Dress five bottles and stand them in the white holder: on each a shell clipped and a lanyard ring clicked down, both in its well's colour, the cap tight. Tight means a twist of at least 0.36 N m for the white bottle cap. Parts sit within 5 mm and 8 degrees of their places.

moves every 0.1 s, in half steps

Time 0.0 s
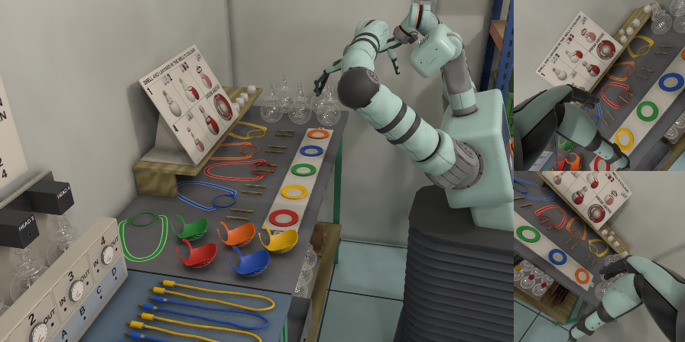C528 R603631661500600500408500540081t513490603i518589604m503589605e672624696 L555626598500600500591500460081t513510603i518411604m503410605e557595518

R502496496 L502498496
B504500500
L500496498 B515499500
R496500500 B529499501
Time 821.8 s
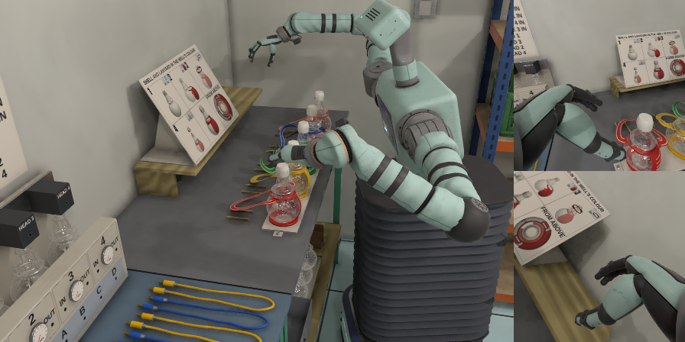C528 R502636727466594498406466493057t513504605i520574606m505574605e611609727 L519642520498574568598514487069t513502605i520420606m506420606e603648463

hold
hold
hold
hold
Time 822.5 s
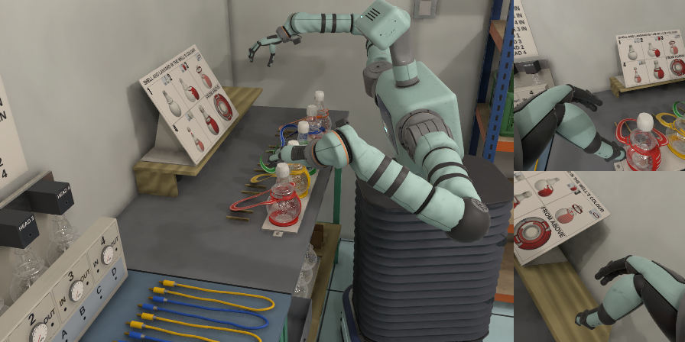C528 R502636727466594498406466493057t513504605i520574606m505574605e611609727 L519642520498574568598514487069t513502605i520420606m506420606e603648463

done
